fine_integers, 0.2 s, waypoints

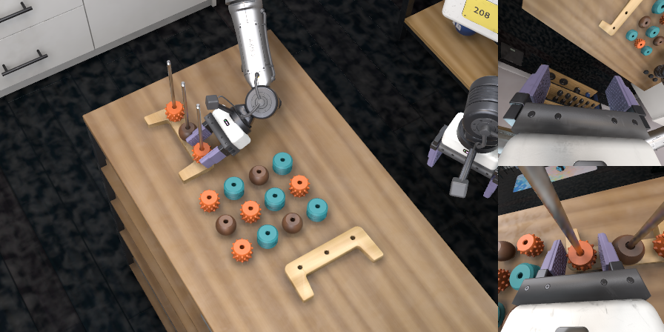R 565 -442 44, 82 -38 -42, -42 -91 0, 53. L 508 89 385, 0 0 -100, 0 -100 0, 94. Camera 1292 206 1516, -44 -31 -85, -58 81 0
56454,-44237,4386,24134,-5307,15419,5290,50789,8871,38483,-31415,-1,5,9400

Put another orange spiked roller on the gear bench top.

56458,-44233,4389,24128,-5245,15340,2790,50799,8885,38491,-31415,-24,2,9400
